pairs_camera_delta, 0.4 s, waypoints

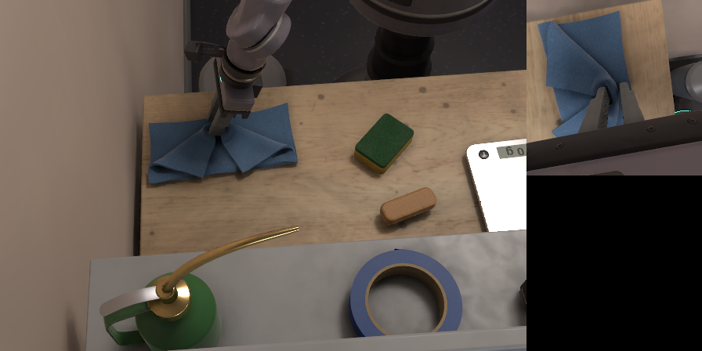R -84 -95 1276, -30 49 82, -15 -87 46, 19. Camera 2010, -3 -47 -88

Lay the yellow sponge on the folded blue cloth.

position x=+0 y=-3 z=-6 grip=+8
